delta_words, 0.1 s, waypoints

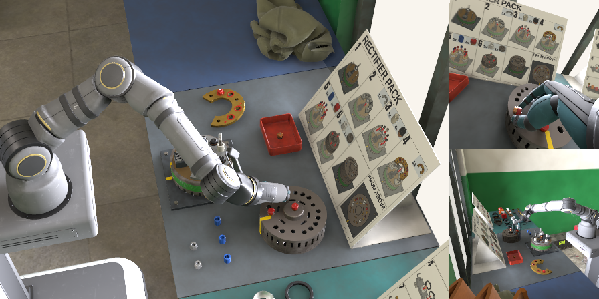R 90 1212 891, 8 87 49, 99 0 -16, 9, tips 13 24 104, 13 53 105, 6 38 53. Base. Camera 1279, -2 76 65, 100 2 0

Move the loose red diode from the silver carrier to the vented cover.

R left 1 down 1 tipaway 0 open 1t500499499i500500500m500500500 B500499500
